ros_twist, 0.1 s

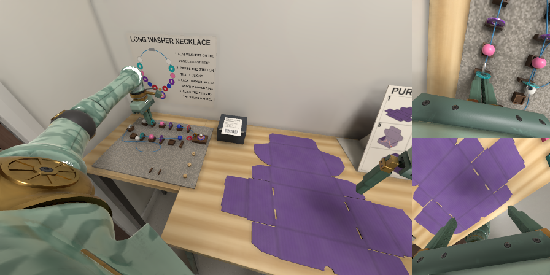R 468 -162 175, 0 0 -100, 0 -100 0, 110. L 446 635 25, 4 -9 -99, -91 -42 0, 4. Base. Head 38 42. Camera 147 52 453, 58 46 -67, 62 -79 0

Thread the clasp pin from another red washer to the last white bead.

right_twist: {linear: {x: 0.000, y: 0.000, z: 0.000}, angular: {x: 0.00, y: 0.00, z: 0.00}}
right_gripper: {position: 0.110}
left_twist: {linear: {x: 0.000, y: 0.000, z: 0.000}, angular: {x: 0.00, y: 0.00, z: 0.00}}
left_gripper: {position: 0.001}
cmd_vel: {linear: {x: 0.000, y: 0.000}, angular: {z: 0.00}}
head: {pan: 0.00, tilt: 0.00}
